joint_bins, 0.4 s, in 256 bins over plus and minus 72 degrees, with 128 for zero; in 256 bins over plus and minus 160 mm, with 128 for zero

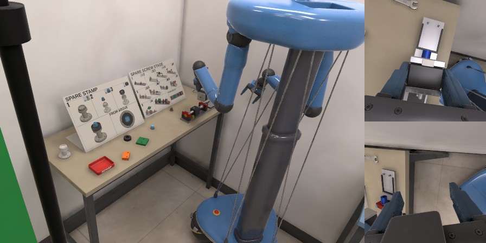R joints -26 -17 127 0 -82 64, 392 -65 992, 43 20 -88, -52 -74 -42, 84. L joints 13 -2 115 22 -99 126, 469 219 994, 28 -31 -91, -74 -68 0, 57. Torso joints 806. Base. Camera -1096 749 1782, 82 -21 -53, -20 -98 8

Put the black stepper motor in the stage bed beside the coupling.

128 128 128 128 128 128 227 108 140 108 124 140 138 127 128 128 128 128
